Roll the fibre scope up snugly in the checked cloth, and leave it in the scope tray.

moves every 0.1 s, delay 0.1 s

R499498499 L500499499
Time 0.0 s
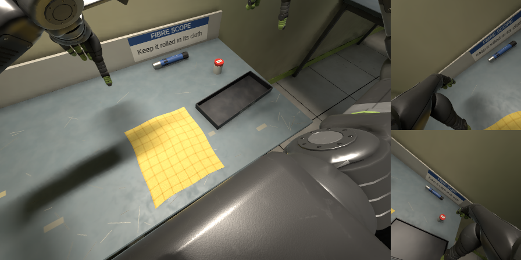C560 R550549368499600499446500584096t515488623i521606624m504606625r487607622l472604602e613546310 L443568333500600500554500416096t515512623i521394624m504394625r487393622l472396602e401546263

R495502502t500504501i500495501m500495500r500495500l500497502e493512510
R486507506
R476514512t500504501i500495501m500495500r500495500l500497502 L499499499
R466521519t500506500i500496500m500495500r500495500l500496502
R459527524t500508502i500496501m500499500
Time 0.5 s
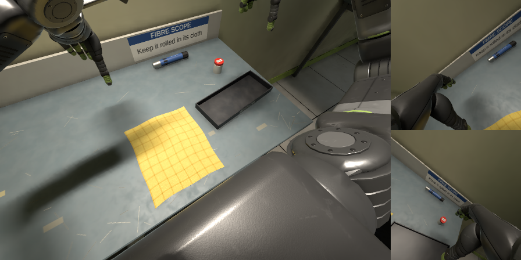C560 R543552372499600499446500584093t515493624i521600626m504600625r488601622l472601604e607552316 L443567333500600500554500416096t515512623i521394624m504394625r487393622l472396602e401546263

R456529526t500501500i500500499m500499500r500499500l501500500
R456528527t500505500i500498500m500498500r500499500l500499500
R456528527t500516501i500492501m500494500
R456529526t500498500i500499500m500499500
R455529525t500493499i500503499
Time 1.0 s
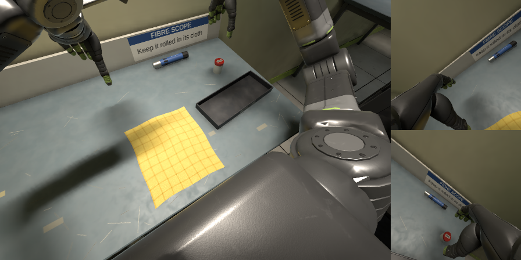C560 R522567385500600499446501584073t515506626i521592626m504595625r488597622l472597605e589564329 L443567333500600500554500416096t515512623i521394624m504394625r487393622l472396602e401546263

R455529526m500502500
R456529526t500497499i500502500
R456531527e457515509
R456530527
R457530526
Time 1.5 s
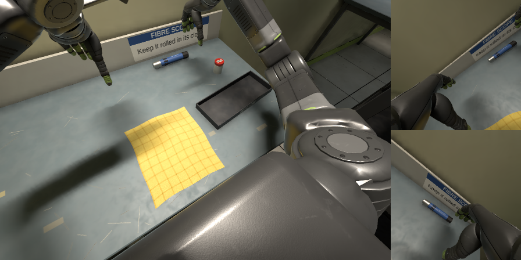C560 R500582399500600499446501584086t515497624i521597625m504597625r488597622l472598605e569571336 L443567333500600500554500416096t515512623i521394624m504394625r487393622l472396602e401546263

R459531525
R463533523
R468536520
R474535516
R481530511
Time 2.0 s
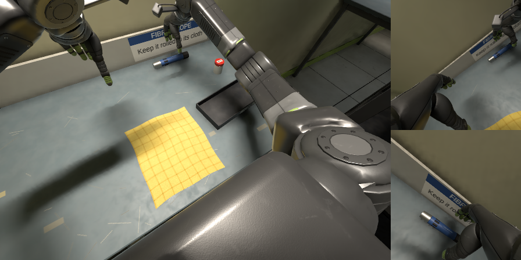C560 R481599410500600499446501584085t515497624i521597626m504597625r488597622l472598605e549574338 L444567333500600500554500416096t515512623i521394624m504394625r487393622l472396602e402546263

R488522507
R495511503
R498504502
hold
Rm500504499
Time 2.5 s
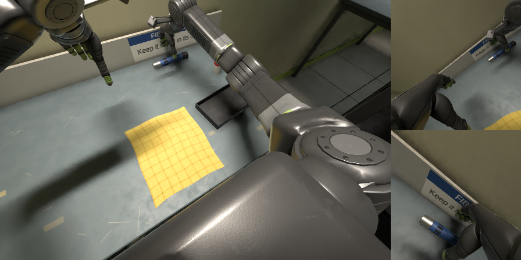C560 R476606414499600501446499584084t515497624i521597626m504593626r488597622l472598605e542576338 L443567334500600500554500416096t515512623i521394624m504394625r487393622l472396602e401546264

Rt500501500i500499500m500500499r500499500l501491503
R500507502t500507500i500493500m500494499r500493500l501482504
R500515502t500512500i500489500m500489500r500488500l500480503
R501522502498500499500t500511500i500489500m500488500r500488500l500485501
R502525501t500511500i500489500m500488500r500488500l500488500
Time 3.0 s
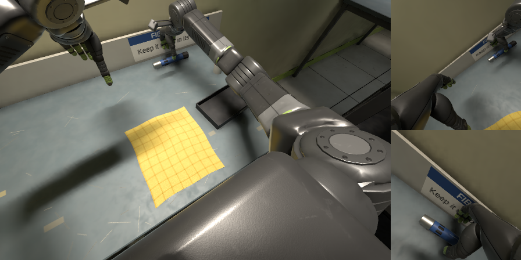C560 R476610414499600501446499584065t515506625i521588626m504583626r488588622l472578609e542577337 L443568334500600500554500416096t515512623i521394624m504394625r487393622l472396602e401546263

R502520500t500510500i500489500m500487500r500488500l500489500
R502513498t500510500i500488500m500487500r500488500l500495500
R501506498t500510500i500488500m500492500r500488500l500496500
Rt500511500i500487500m500494500r500489500
Rt500511500i500494500r500495500
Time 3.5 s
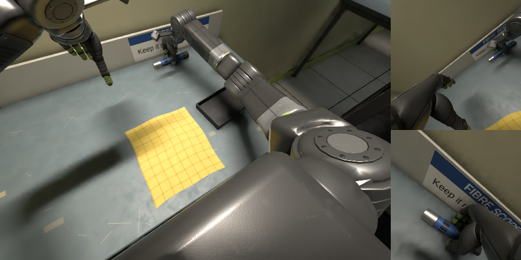C560 R477618414499600500446500584031t515521625i521569626m504565626r488568622l472566609e542580335 L444567333500600500554500416096t515512623i521394624m504394625r487393622l472396602e401546263

Rt500502499m500498499r500494500l500498500
Rt501509497i500496498m500496498r500495500l500497500
R500495499t501517495i500491497m500493497r500497499
R500485499t502522494i500491497r500496499
R500473498t501521494m501493497
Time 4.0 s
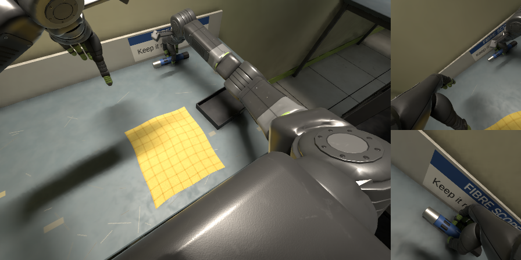C560 R477618414500600499446500584025t516524624i521564625m504564625r487563622l472562609e541580335 L444567333500600500554500416096t515512623i521394624m504394625r487393622l472396602e402546263

R501464497t501522494i499489497m501492497l500498500
R505459493t500521494
R511457487
R515462483
R515470483e520494502
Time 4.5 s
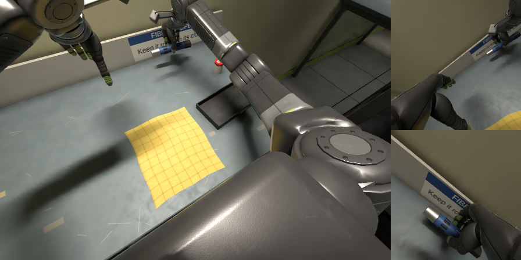C560 R480600411499600500446500584024t517525624i521564625m504563625r487562622l472560609e545575337 L444567333500600500554500416096t515512623i521394624m504394625r487393622l472396602e402546263

R511480487
R506490492
Rt499521494r501496499
hold
R499497499
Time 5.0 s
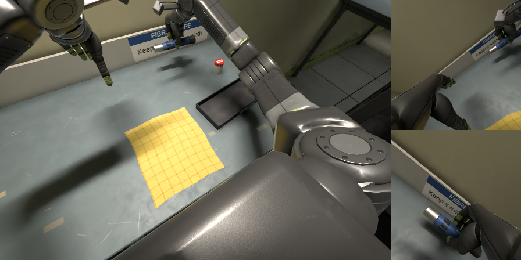C560 R483594407500600500446500584024t516525624i521564625m504563625r488562622l472560609e551574338 L443568333500600500554500416096t515512623i521394624m504394625r487393622l472396602e401546263

hold
B495498500
R500498498 B486494499
Rt498521494 B474488498
B463483497
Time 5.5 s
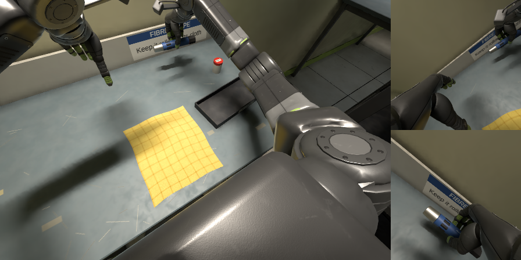C560 R484595406500600499446501584024t516525624i521564625m504563625r488562622l472560609e552574337 L444568333501600499554499416096t515512623i521394624m504394625r487393622l472396602e402546262

B453479496
B446476496
B442474496
B440473495
B441474495
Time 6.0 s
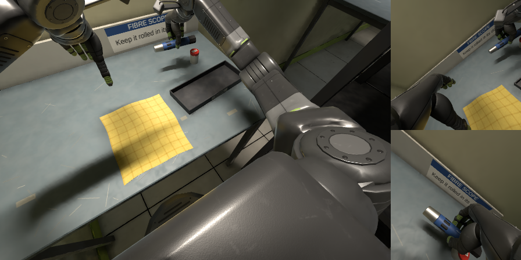C560 R484594407499600500446500584024t516525624i521564625m504563625r488562622l472560609e549574340 L444567333500600500554500416096t515512623i521394624m504394625r487393622l472396602e398546265

B445476496
Rt497521494r500496498 B452479497
B460482497
B469486497
B481491498
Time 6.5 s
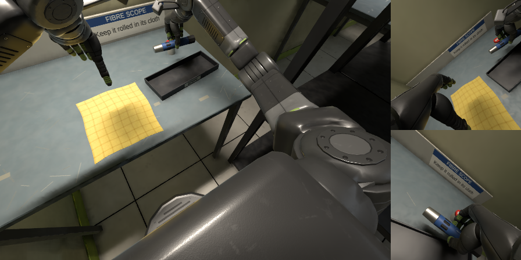C560 R483594407499600500446500584024t515524624i521564625m504563625r487562622l472560609e548574339 L443567334500600500554500416096t515512623i521394624m504394625r487393622l472396602e399546264

hold
hold
hold
hold
hold
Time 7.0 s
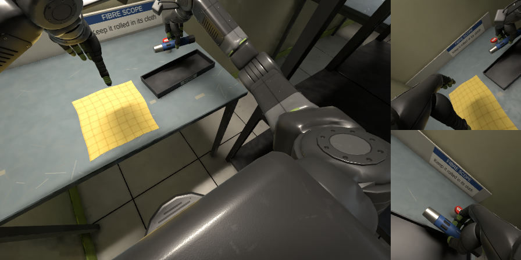C560 R483595407500600499446500584024t515524624i521564625m504563625r487562622l472560609e551574337 L443568333500600500555499416096t515512623i521394624m504394625r487393622l472396602e402546262

hold
hold
hold
hold
hold
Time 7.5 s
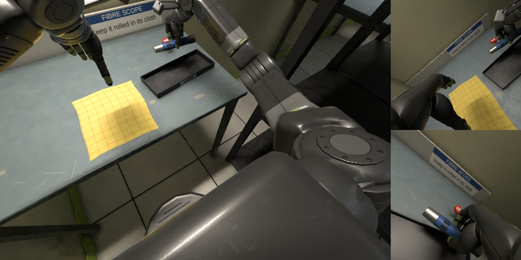C560 R483594407499600499446500584024t515524624i521564625m504563625r487562622l472560609e551574338 L443568333500600500554500416096t515512623i521394624m504394625r487393622l472396602e401546263

hold
R494499489 L490503495500501500500t500497501i500503501m500503500r500503500l500502501e491497492
R487501479 L477508493500503500500t500492501i500508501m500509500r500509500l500506503e480496482
R479504469 L460513489500504500500t500488501i500511501m500512500r500512500l500508504e470503471
R476505465 L450516486500505500500t500488500i500512500m500512500r500512500e467511464
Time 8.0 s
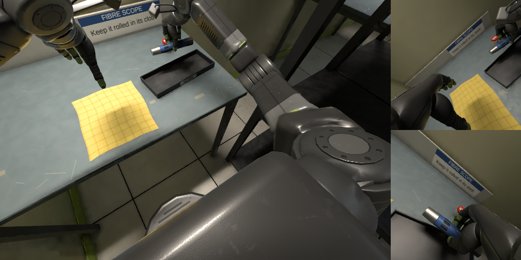C560 R480595402499600500446500584024t515524624i521564625m504563625r487562622l472560609e551575337 L438570332500600500552500415090t515506624i521401626m504400625r488400622l472400604e397545259

R473505462 L445518485500506500500t500489500i500511500m500511500r500511500l500505502e467516459
R473505461 L445518485501506500500t500491501i500504500m500503500r500506500l501507503e471518458
R474505461 L447519485501506500500t500497500m500501500r500501500l501506502e476521460
R475505461 L446519486500506500500t500495500i500502500m500501500r500501500
R475504461 L446520486500506500500t501483499i500509500m500506500
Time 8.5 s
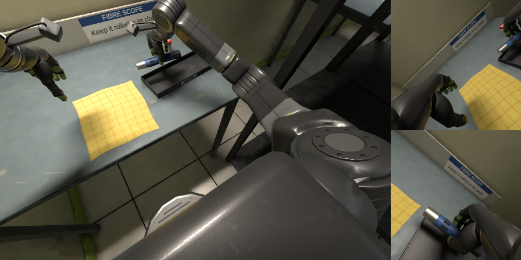C560 R467598384499600500446500584024t515524624i521564625m504563625r487562622l472560609e548581335 L411579325500600500543500410066t515492625i521411626m504411625r488411622l473410609e383552240

R475503461 L447519486500505500500t500499500i500501500m500501500
R475505461 L447519485500505500500t500506500i500498500m500501500r500501500
R475505462i500490497 L450517486500505500500t499510500
R474505462 L458515488501505500500
R475505461 L470511491
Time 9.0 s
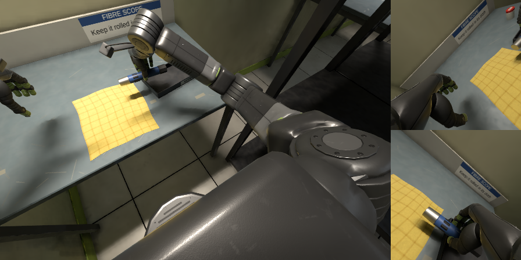C560 R455601365500600500446500584024t515524624i521564625m504563625r487562622l472560609e540586332 L385589319500600500535500406063t515492625i521414626m504414625r488413622l473411609e377559223

R475505462 L484505495
R476505462 L495501498500501500500
R475505462e476504491
R476505462
R475504462e476501491 L502498499
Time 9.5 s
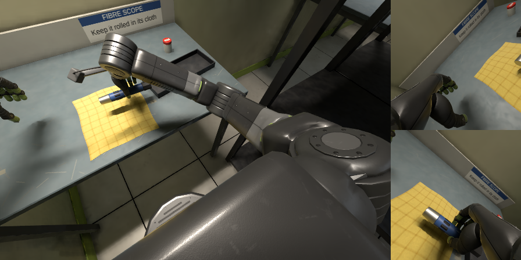C560 R442605346500600500446500584024t515524624i521564625m504563625r487562622l472560609e529590327 L379592317500600500532500405064t515492625i521414626m504414625r488413622l473411609e376560218

R477505463e479495495
R480504469e484489500
R486503477e488488502
R492501487e493492502
hold
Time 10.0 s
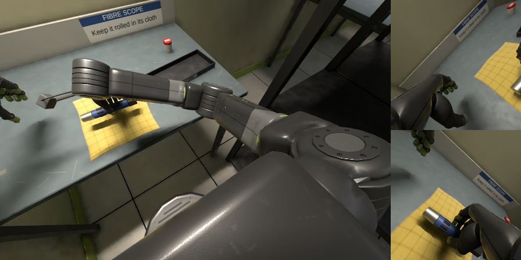C560 R432608331500600500446500584024t515524624i521564625m504563625r487562622l472560609e519588326 L379592317500600500532500405064t515492625i521414626m504414625r488413622l473411609e376560218

hold
hold
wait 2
R503497500 L502497500
L503497500
hold
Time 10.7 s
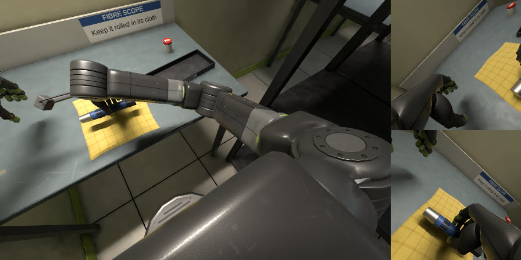C560 R432608331500600500446500584024t515524624i521564625m504563625r487562622l472560609e519587326 L380591317500600500532500405064t515492625i521414626m504414625r488413622l473411609e376560218

hold
L501499499
hold
R501502499500499500500
R501509498500496500500
R501515498500495500500
R501516498
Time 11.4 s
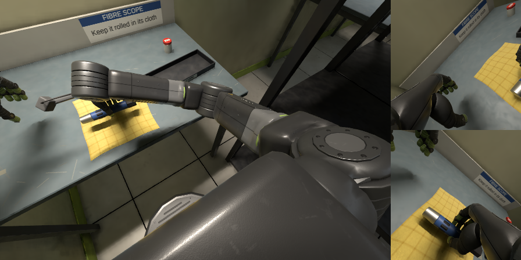C560 R432609330500600500444500583024t515524624i521564625m504563625r487562622l472560609e519588326 L380591317500600500532500405064t515492625i521414626m504414625r488413622l473411609e376560218

R501515498
R501514498
R501510500
hold
hold
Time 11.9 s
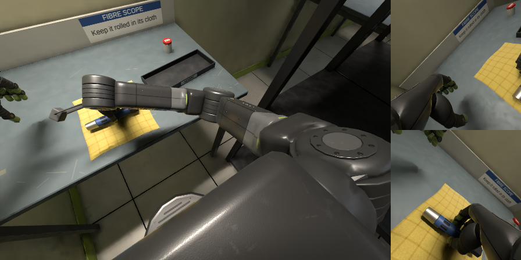C560 R432617330500600500442500582024t515524624i521564625m504563625r487562622l472560609e522591324 L380591317500600500532500405064t515492625i521414626m504414625r488413622l473411609e376560218

hold
Rt498512497i500495499m500496499r501497499
Rt500501500i500499500m500499500r500499500 L503499499
R501497500t500499500i500501500m500501500r500501500l500501500 L512503496
R501495500t500499500i500502500m500502500r500502500l500502500 L523508493500501500500
R501485499t500499500i500502500m500502500r500503500l500503500 L534513490500502500500e500504495
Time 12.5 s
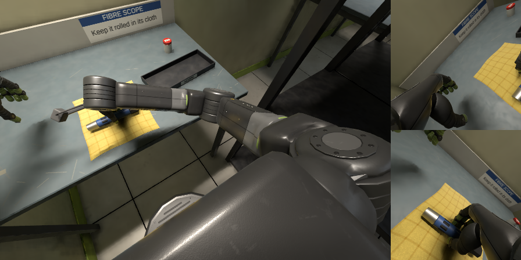C560 R432618330500600500442500582027t515522625i521565626m504564626r487563622l472560609e522591324 L381592317500600500532500405064t515492625i521413626m504414625r488413622l473411609e376560218

R503476499500499500500t500498500i500503500m500503500r500503500l500503500 L540515488500503500500
R510472499500497500500t500494500i500508500m500510500r500510500l500511500 L544516487500503500500
R519476498500495500500t500490500i500513500m500514500r500514500l499516501 L545517487500503500500
R533487496500491500500t500486500i500516500m500516500r500519500l500522500 L545517487500503500500
R544498495500488500500t500491500i500512500m500512500l501513500 L545517486499503500500
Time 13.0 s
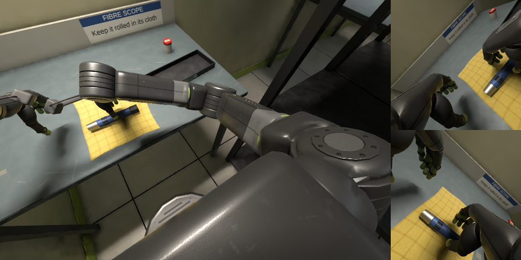C560 R435608330500600500439500579044t515516625i521574626m504575626r487574622l471573610e523588327 L400600311500600501528501404064t515492625i521413626m504414625r488413622l473411609e376564216

R550506494500486500500l502506499e555506509 L545517486499503500500
R549506494500486500500l501503499e556503507 L544516487500503500500
R541506494499488500500e549501504 L537514489500503500500
R531505495499491500500 L528510491500502500500
R518502497l500501500 L516505495
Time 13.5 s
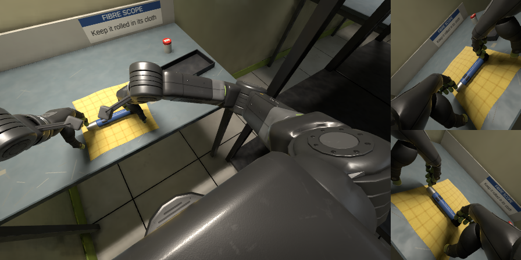C560 R456609327499600500423499564064t515507625i521586626m504586626r487587622l473588609e547590331 L420608305500600500523500403064t515492625i521413626m504414625r488413622l473411609e378571219

R507500499500498499500 L506502497
hold
hold
hold
hold
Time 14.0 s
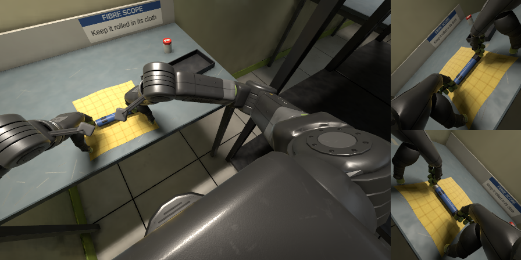C560 R461610327500600500420500561065t515507625i521586626m504587626r487587622l472589609e553590331 L424610304500600500522500403064t515492625i521413626m504414625r488413622l473411609e379572220

R500512499t500502500i500498500m500497500r500498500l500497500 L500512499t500498500i500502500m500503500r500503500l500504500
R499525500t500504500i500496500m500495500r500495500l500495500 L499525499t500496500i500504500m500505500r500505500l500507500e502508495
R500528500m500495500l500495500 L499528499m500505500r500505500
R500518500t500504500i500496500m500494500r500495500l500496500 L500518499t500496500i500504500m500505500r500505500l499506500
R500508499t500504500i500495500m500494500r500495500l500496500 L501509499t500496500i500505500m500505500r500505500l499506500
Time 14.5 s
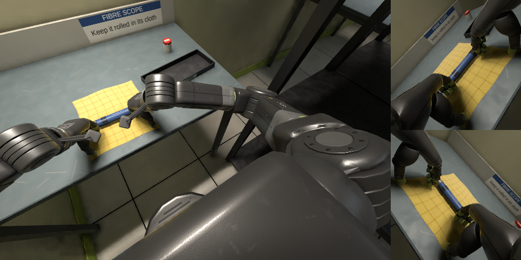C560 R461619327500600499421501561057t515510625i521583626m504581626r487582622l473583609e554593329 L424619304500600500523500403056t515489625i521417626m504419625r488418622l473418609e380575218

R501502499t500504500m500494500r500495500l500496500 Lt500496500m500505500r500505500l500506500
Rt500504500i500495500m500494500r500495500l500496500 Li500505500m500505500r500505500l500506500
Rt500504500i500494500m500494500r500495500l500496500 Lt500496500i500505500m500505500r500505500l500506500
Rt500504500i500494500m500494500r500494500l500496500 Lt500495500i500506500m500505500r500505500l500506500
Rt500505500i500494500m500494500r500494500l500496500 Lt500495500i500506500m500505500r500505500l500505500
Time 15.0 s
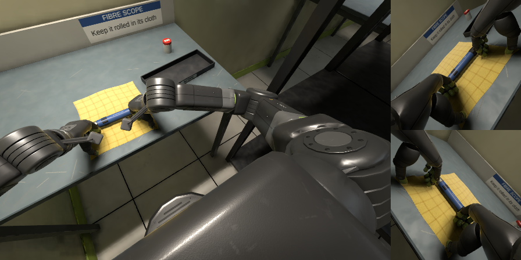C560 R460620327500600500420500561043t515516625i521574626m504574626r487574622l472577609e555594328 L424620304500600501522501403046t515486625i521423626m504426625r488426622l472428609e380576218

Rt500505500i500494500m500494500r500494500l500495500 Lt500494500i500506500m500505500r500505500l500505500
Rt500505500i500494500m500494500r500494500l500495500 Lt500494500i500507500m500505500r500505500l500505500
Rt500505500i500494500m500493500r500494500l500495500 Lt500494500i500508500m500505500r500505500l500505500
Rt500506500i500494500m500493500r500494500l500495500 Lt500494500i499508499m500505500r500505500l500505500
Rt500506499i500494499m500493499r500494500l500495500 Lt500494500i499509499m500505500r500505500l500505500
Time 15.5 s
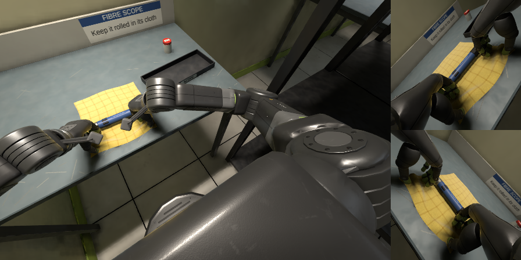C560 R460620327500600500420500561027t515523625i521565626m504566626r487564622l472569609e555594328 L424619304500600501522501403031t515478625i522429626m504434625r488434622l472436609e380576218

Rt500506500i500493500m500493499r500494500l500495500 Lt501494500i499509499m500505500r500505500l500504500
Rt500505500m500494499r500494500l500494500 Lt500493500i500506500m500505500r500505500l500504500
R500500500t500504500i500495500m500495500r500494500l500494500 Lt500493500i500505500m500505500r500505500l500504500
Rt500506500i500493500m500495500r500494499l500494500 Lt500492500i500505500m500505500r500505500l500505500
Rt500506500i500493500m500495500r500494499l501494500 Lt500492499i500506500m500506500r500505500l501505500
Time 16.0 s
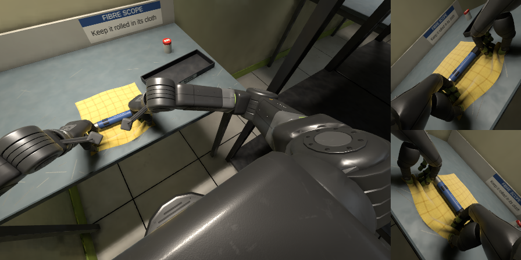C560 R460620327500600500421500561011t515531625i521557626m504557625r487555622l472560609e555594328 L424619304500600500522500403015t515472625i521441626m504442626r488442622l472443609e380576218

Rt500505500i500492499m500495500r500494500l501494500 Lt500491499i500506500m500506500r500505500l501505500
R501499499t499506500i500492498m500495500r500495500l500494500 L500501500t500492499i500506499m500506499r500505500l500505500
R500493500t499506500m500495500l500494500 L500494500t500494499i500506499m500506499r500505500
R499485502t500507500m500495500 L499486501t500494500i500505499m500505500r500505500
R499480502t500506498m500498499 L499480502t500494500i500505499
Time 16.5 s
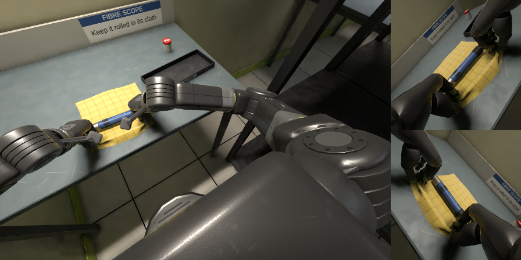C560 R460619327500600499421500561000t515536626i521549625m504550626r487547621l472550610e554594328 L424618304500600500522500403000t515463625i521448626m504451625r488450622l472451609e380575218

R500481501t501512496i499494498m500497498 L499481501t500492500
R500487500t501513496m500496498 L500487500t501493498i500503499m500503498
Lt501488496i499506498m500505498
Lt501488496i499507498
Lt501488496
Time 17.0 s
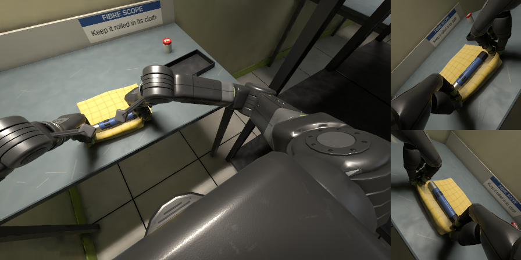C560 R460613327500600500421500561000t515537626i521549625m504549626r487547621l472549610e552591330 L423613304500600500522500403000t515462626i521449626m503451627r488453622l472451609e379573219

hold
L501499499
hold
hold
L500500499
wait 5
R498493505t502517494i499491496m501495497 L497493505t501483494i499509497m501505497
R495487510t502522492i498488495m501494497 L494488512t502478492i498511496m501506496
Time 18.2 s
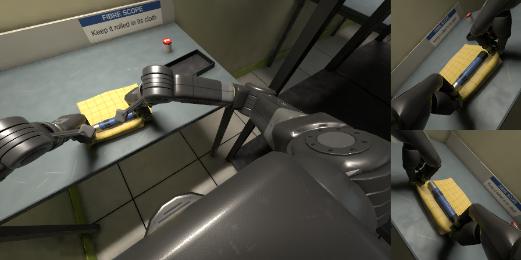C560 R460613327500600500421500561000t515537626i521549625m504549626r487547621l472549610e552591330 L423613304500600500522500403000t515462626i522449626m503452627r488453622l472451609e379573219

R492485515t502523492i498488495 L491485518
R491488517 L489488520i499511495
R490493520 L488492522t503478492
R489498521 L488497522
R490504518 L490502520e503497511
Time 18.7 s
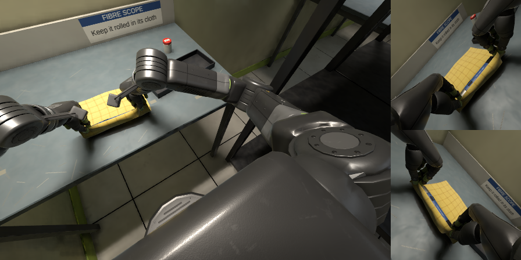C560 R456608335500600499421501561000t514538626i520550626m504549626r487547621l472549610e548588332 L418608313500600500523500403000t515460625i522449626m503451626r488453622l472451609e380570224

R492507514 L491506516
R494510511 L493509512
R496510508 L495510509
R498506505 L497507505
R500502501
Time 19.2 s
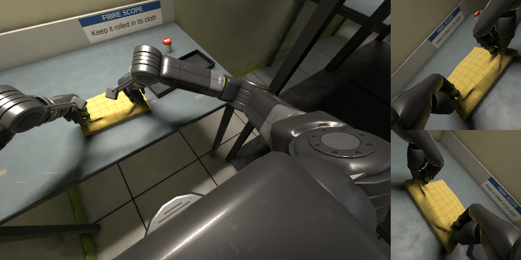C560 R452612342500600499421501561000t514538626i520550626m504549626r487547621l472549610e546588332 L414611321500600500522500403000t516460625i523449626m503452626r488453622l472451609e381571228

hold
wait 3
R500500499
hold
hold
hold
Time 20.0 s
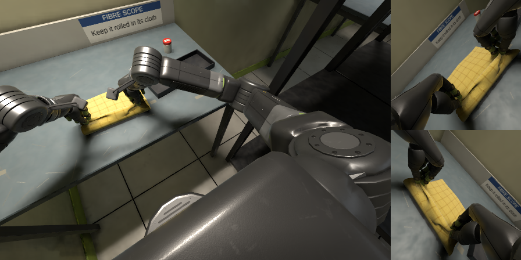C560 R451612343500600500421500561000t514538626i520550626m504549627r487547621l472549610e546588332 L413612322500600500522500403000t516460625i523448626m503452626r488453622l472451609e381571228

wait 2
R498502503t502519493i500490496m500496497r500502500l500502500 L499502503t501482493i497510496m501505497r500498500l500499500
R496504506t502507496i501500499m500504498r500508501l498508501 L497504507t500495497i498500499m501495499r499492500l499493501
R494504509t501493499i500512501m500510499r500519502l499516500 L495505509t500509499i499489500m501485501r499480502l499483501
R493502510t501487500i499516501m500515500r500515501l499516500 L494503510t500514500i499486500m501483500r500486500l500484500
R493498511t501485500i499517500m500514500r501508499l501511499 L494499510t500516500i499487499m500487499l501491499
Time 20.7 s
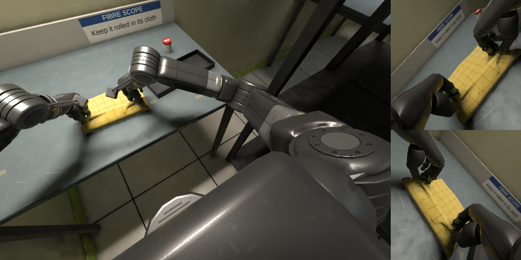C560 R449614345500600499421501561005t515537624i521557626m504557625r487560623l471561610e545588331 L412614324500600500522500403006t515463624i522442626m504441626r487439623l471439610e382572229

R495495511500500501500t500489500i500507499m500508500r500505499l501506499 L495494511t500512500i500494500m500495499r501496499l501494499
R496489511t500496500m500502500 L495488510t500508500i500498500l501497500
R495483509t500501500 L495482509t500501500
R494479504502501501500 L493479507t500497500
R494480496503503502500e493492504 L489479506
